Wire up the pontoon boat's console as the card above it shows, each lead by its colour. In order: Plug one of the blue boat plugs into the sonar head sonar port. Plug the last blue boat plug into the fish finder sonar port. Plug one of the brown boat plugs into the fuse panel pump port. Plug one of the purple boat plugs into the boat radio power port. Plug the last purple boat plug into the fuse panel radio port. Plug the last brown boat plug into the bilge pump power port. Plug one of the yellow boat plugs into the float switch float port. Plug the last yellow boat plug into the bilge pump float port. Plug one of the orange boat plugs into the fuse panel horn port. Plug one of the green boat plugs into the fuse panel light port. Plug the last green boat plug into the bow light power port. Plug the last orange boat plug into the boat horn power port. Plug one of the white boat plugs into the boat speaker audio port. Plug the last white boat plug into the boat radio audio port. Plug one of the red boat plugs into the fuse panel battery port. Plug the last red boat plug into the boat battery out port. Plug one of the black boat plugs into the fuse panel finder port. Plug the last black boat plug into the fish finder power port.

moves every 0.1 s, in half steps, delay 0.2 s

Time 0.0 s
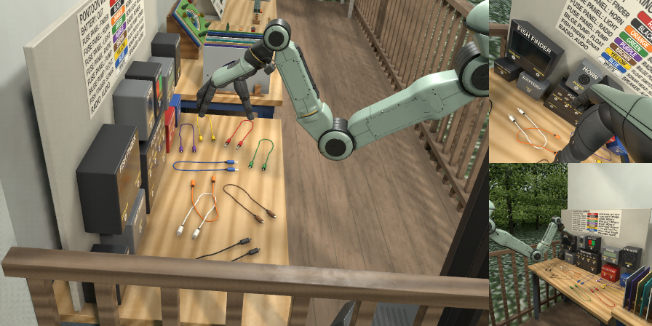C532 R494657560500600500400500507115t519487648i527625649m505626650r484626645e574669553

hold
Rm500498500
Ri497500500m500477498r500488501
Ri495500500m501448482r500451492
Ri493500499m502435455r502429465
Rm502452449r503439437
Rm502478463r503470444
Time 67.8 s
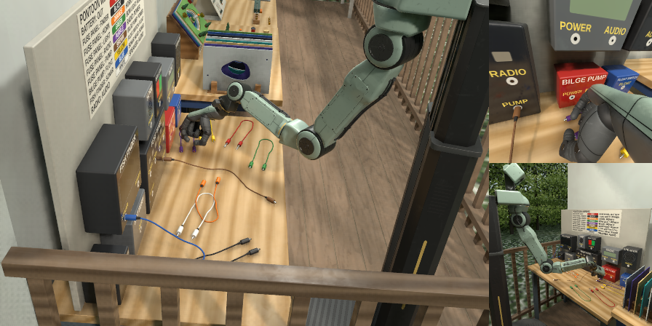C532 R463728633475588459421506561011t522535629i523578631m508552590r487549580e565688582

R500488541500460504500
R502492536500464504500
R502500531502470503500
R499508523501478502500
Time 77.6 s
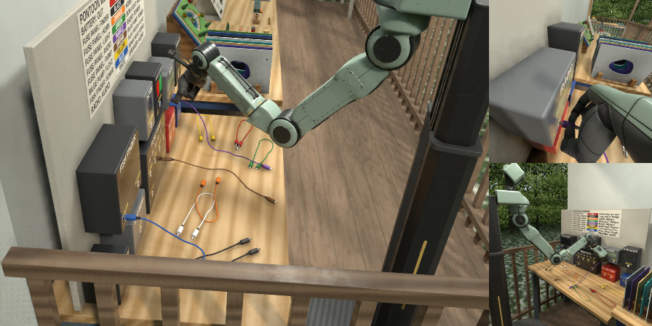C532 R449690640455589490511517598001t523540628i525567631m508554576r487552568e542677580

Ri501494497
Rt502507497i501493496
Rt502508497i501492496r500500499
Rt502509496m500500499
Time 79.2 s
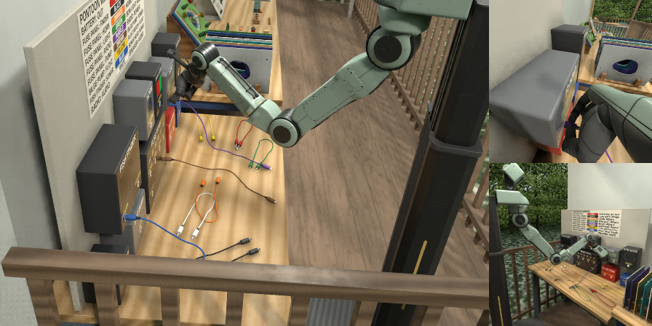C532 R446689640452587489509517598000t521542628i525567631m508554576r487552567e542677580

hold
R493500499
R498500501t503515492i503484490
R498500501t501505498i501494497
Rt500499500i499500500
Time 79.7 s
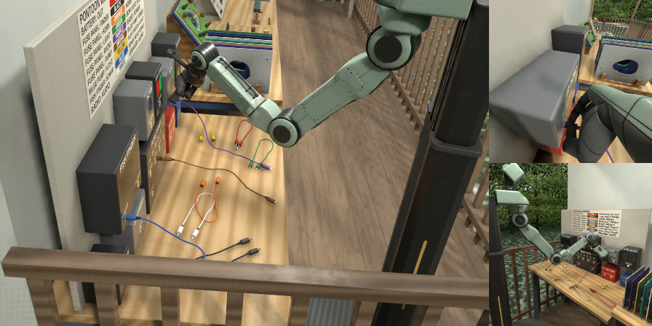C532 R446689639451587489509517598000t520542628i525567632m508554576r487552567e542677580

R497500499i500501500
Rt500499500i500501500
Rt500499500i500501500
Rt500496500i499503500
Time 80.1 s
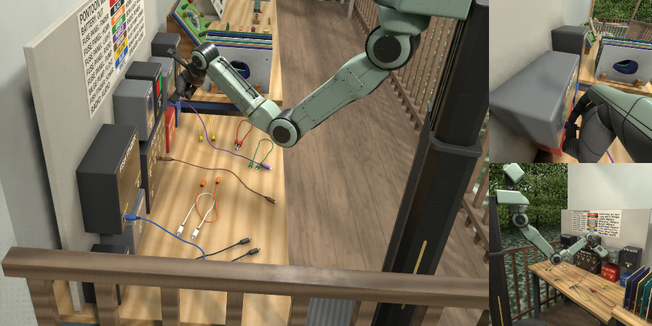C532 R446689640451587489509517598001t520541628i524568632m508554576r487552567e542677580

Rt501492501i499509499m500499504r500498503
Rt502492500i499512498m500499507r500497507
Rt501496500i499507499m500500507r500497509
R505498501t501500500i500502500m500500507r500498508
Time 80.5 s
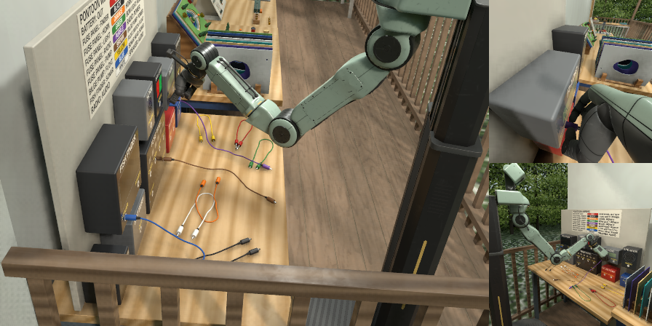C532 R445689639451587489509517598007t520537628i524572632m508553576r487551568e542677580

R528488500t501503500i500498500m500500507r500500506
R553480500500496500500t501502500
R572484498500482500500i500499500m500500504r500500502
R580496496500466500500
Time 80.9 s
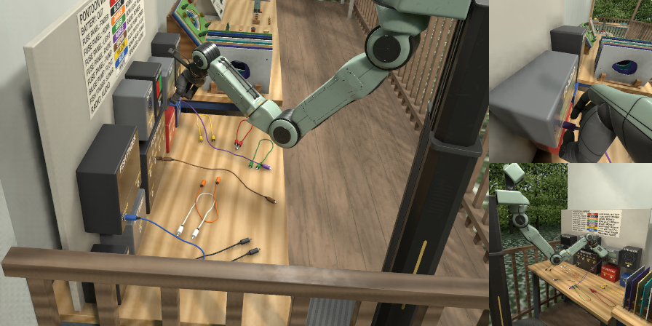C532 R447689640452587489509517598013t522533629i523579631m508553585r487548577e543678580

R581520493503450501500
R579542489503440501500
R574558488503438501500
R567566485503438501500
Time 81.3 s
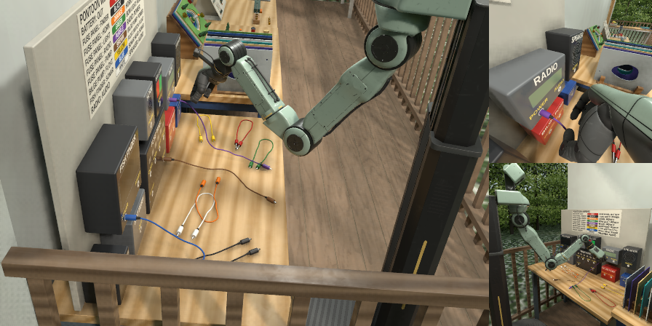C532 R463687639454587481491516598011t522535629i523578630m508553590r487548580e557685580

R563568485502438503500
R563568485502438503500
R562568483502438503500
R561570481499438503500
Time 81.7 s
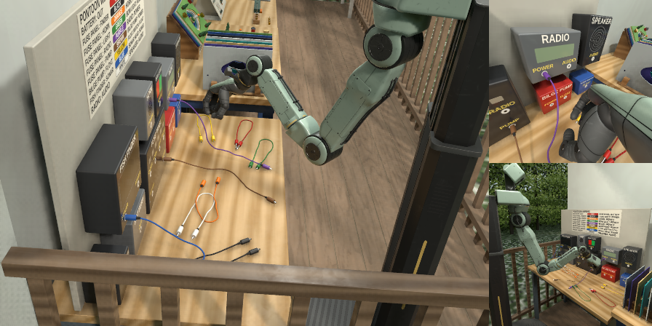C532 R481702634469587463441513580011t522535629i523578631m508553590r487548580e572691578

R562572483499440503500
R563572485501440502500
R562568483501442502500
R557558483499448503500
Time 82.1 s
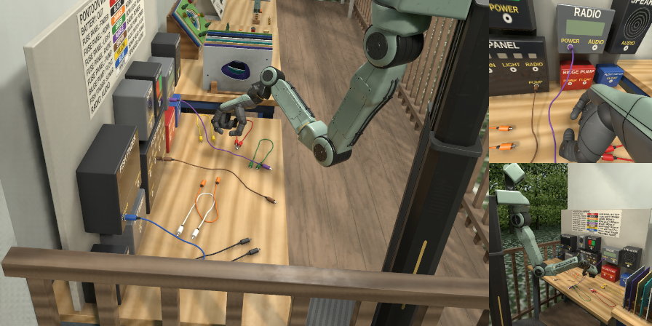C532 R494716630484587454413510549011t522535628i523578631m508553590r487548580e579693579

R535534489501468502500
hold
hold
R498500501499500498500
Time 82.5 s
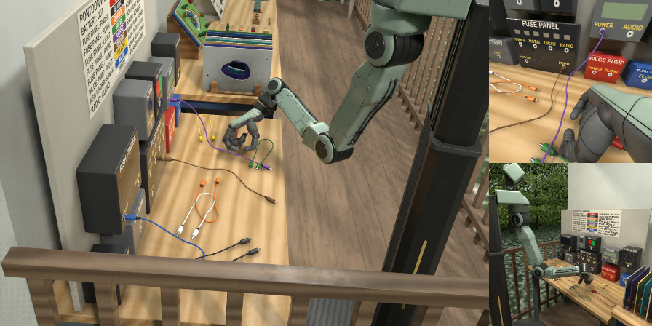C532 R508730626502588452401507509011t522535629i523578631m508553590r487548580e580692582

hold
hold
R500498500
R500490500e502492499
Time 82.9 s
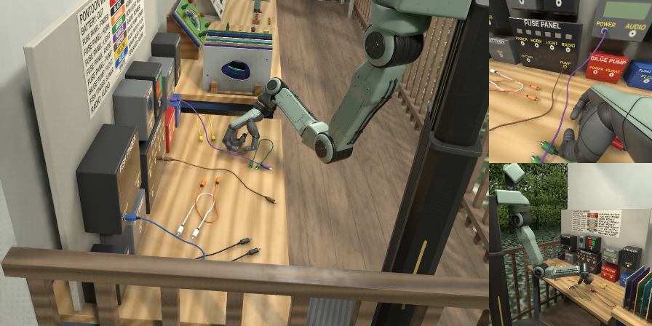C532 R508730626503587452401508509011t522535629i523578631m508553590r487548580e580692582

R500478500e502480499
R500466500e502468499
R500456500e500462500
R500452500e500460500
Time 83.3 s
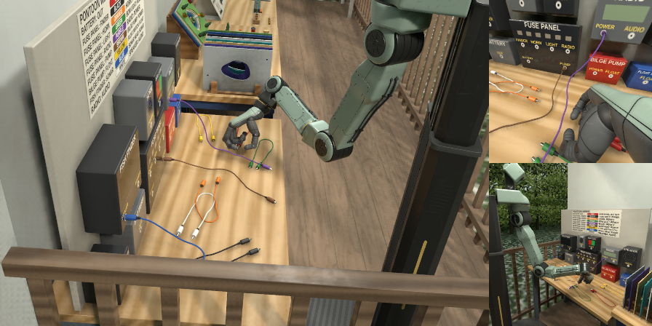C532 R508727626503587452401508509011t522535629i523578631m508553590r487548580e579690582

R502454499e500460500
R500458500e500460500
R500462500e500460500
R500464500e500460500
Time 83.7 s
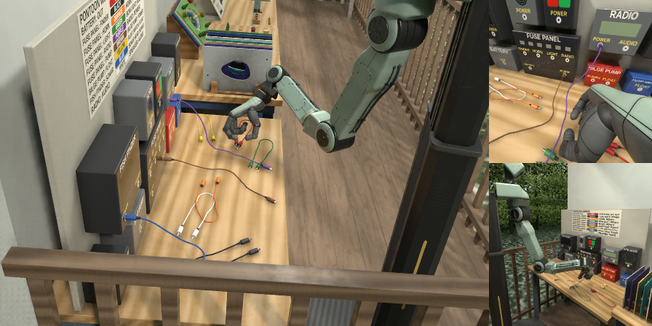C532 R508717626503588452401508509011t522535629i523578631m508553590r487548580e579681583

R500462500e502460499
R500460500e502460499
R500460500e500460500
R500462500e502460499
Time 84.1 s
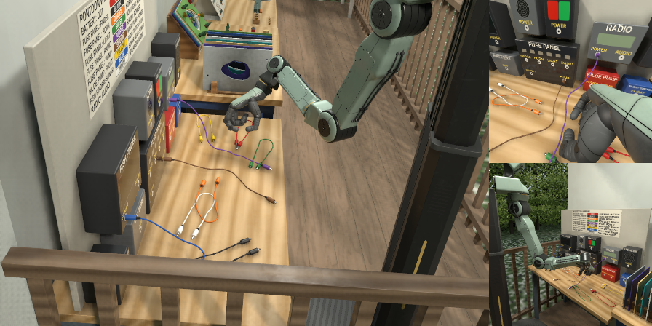C532 R508708626503587452401508509011t522535629i523578631m508553590r487548580e579672583

R500470500e501460497
R500484500e501472497
hold
hold
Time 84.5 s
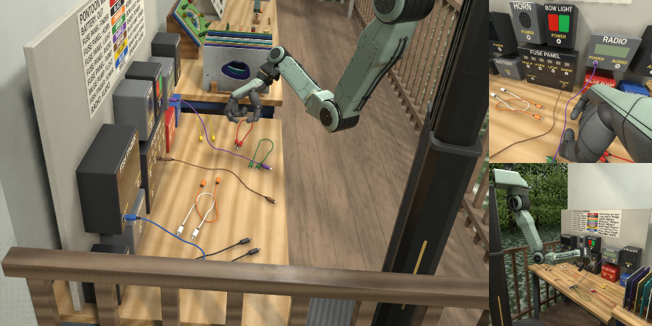C532 R508700626503587452401508509011t522535629i523578631m508553590r487548580e579663582

R500498500
hold
hold
R508512493501474502500
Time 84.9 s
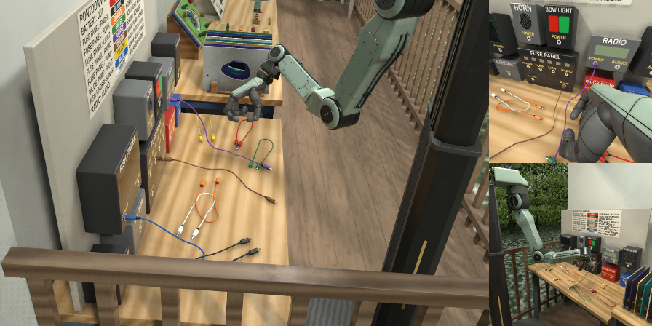C532 R508700626503587452401508509011t522535629i523578631m508553590r487548580e580662582

R513524486501448502500
R513530483499440503500
R512532481499440503500
R513532479501442502500
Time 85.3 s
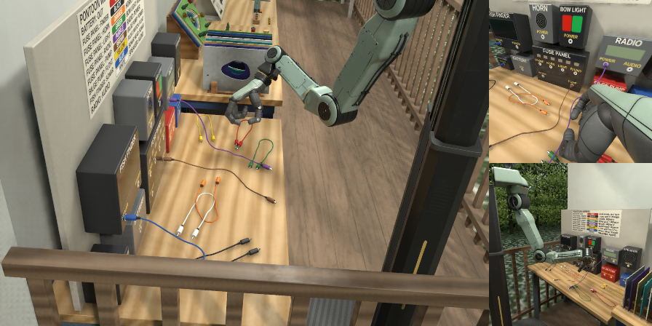C532 R509702625509588453400507495011t522535629i523578631m508553590r487548580e577660586

R513532479505442504500
R513536479513444511500
R514538480521448513500
R514538480526448513500
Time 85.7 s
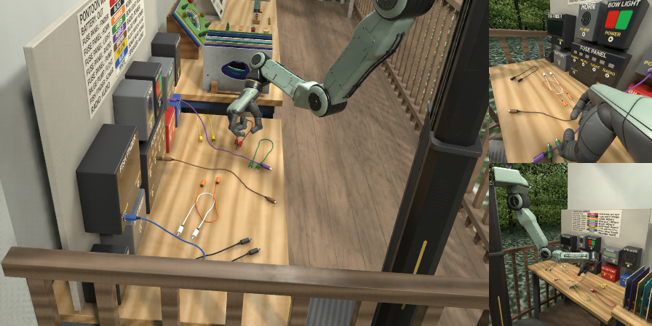C532 R514710621528589464416505446011t522535629i523578631m508553590r487548580e570655592

R511536482525446511500
R509538483522446506500
R506538487516446500500
R504534491502450492500
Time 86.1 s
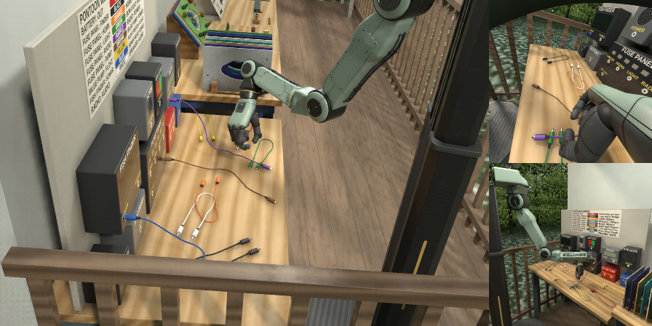C532 R517718618529595489440509421011t522535629i523578631m508553590r487548580e569658585

R501528495491456484500
R499518498485472481500
R502508499482486480500
R505502497480492481500
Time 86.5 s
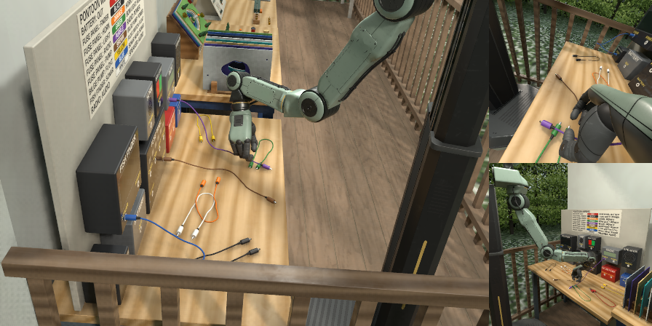C532 R518727616533594507480514403011t522535628i523578631m508553590r487548580e562655585

R506498494482494485500
R505498497490496490500
R503498498494498494500
hold
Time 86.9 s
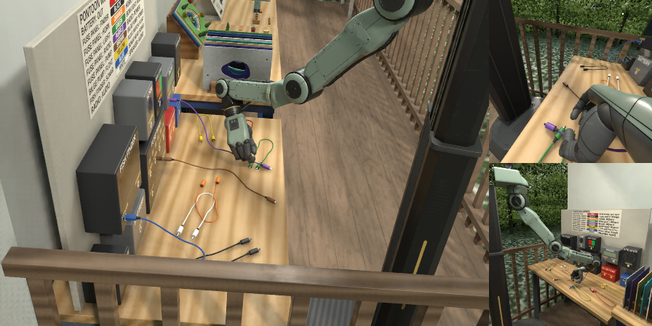C532 R520728615546589497490502401011t522535628i523578631m508553590r487548580e550646594

hold
hold
R513510499500514500500
R527518499500528500500
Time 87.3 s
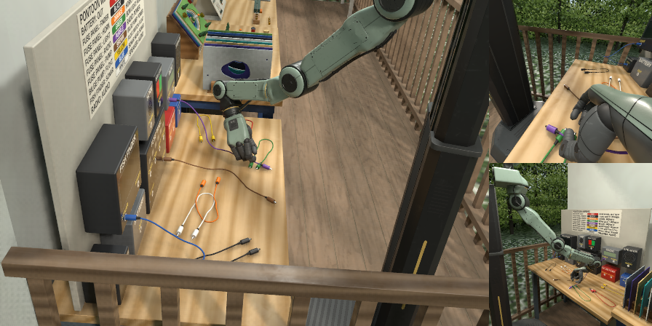C532 R520728615548588496491500400011t522535628i523578631m508553590r487548580e548643596

R531522498500534500500
R531522498500534500500
R531520498500534500500
R529520498500530500500
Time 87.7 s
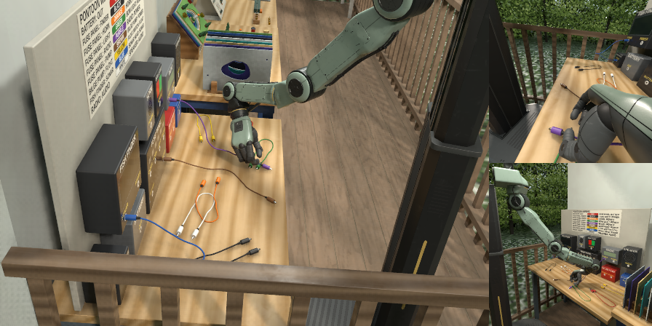C532 R525731614547587487474500403011t522535628i523578631m508553590r487548580e555647596

R521524497500518500500
R512524498
R505518497
R502514499i500498500
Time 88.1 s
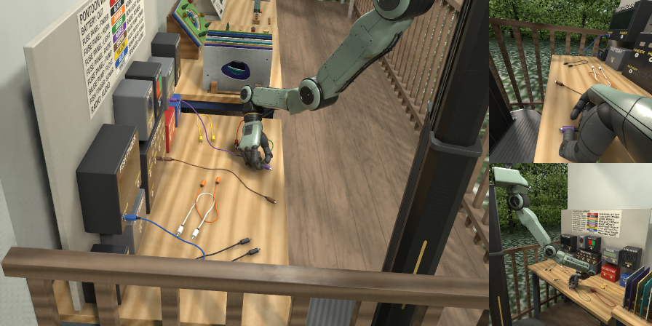C532 R531736613543587478454500411011t522535628i523578631m508553590r487548580e564652594

R502514499t500504500i501495500
R503516501
Rt500504500i501495500
R503516498i500495500
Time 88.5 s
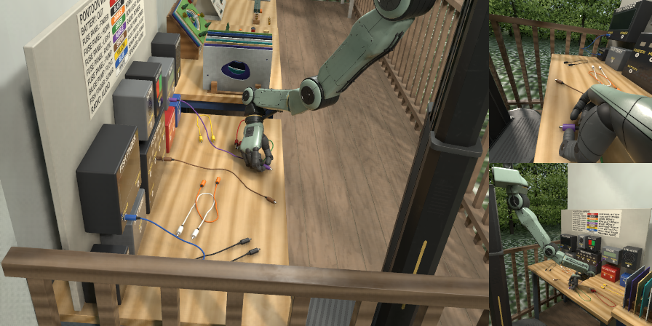C532 R531737613541589478454499411009t522536629i524576631m508553590r486548579e564652594

R505516497t500502500i500495500
Ri500495500
Rt500503500i501495500
Rt500501499i501498499
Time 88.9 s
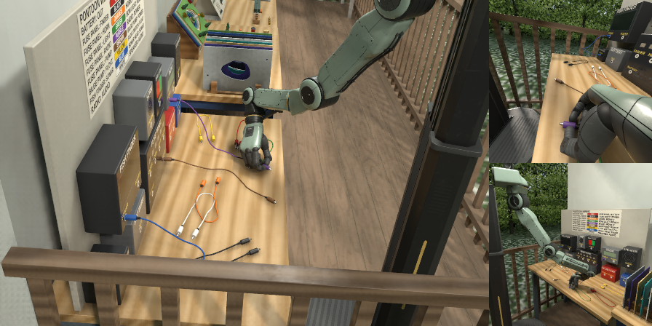C532 R530737613540589478455498411002t523540629i524570631m508553590r486548579e564652594

Rt500505498i501495497m500500497r500501499
Rt501508497i501493496m500499496r500500497
Rt501508497r500500497
Rm500500496r501500497
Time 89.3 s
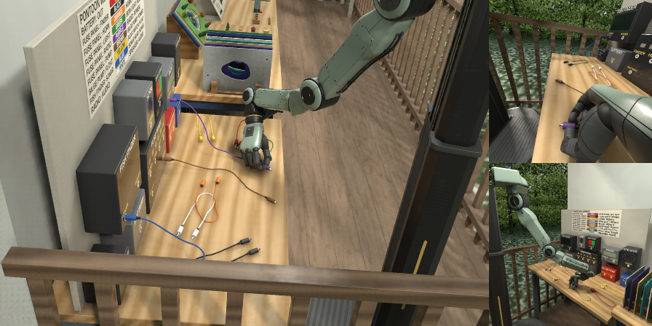C532 R530737613539589478455498411001t522540629i525567631m508553589r486548578e564652594

Rm500500496r501501497
R499502503500500500500m500500496r501501497
Rm500500496r500501497
Rm500500496r500501497
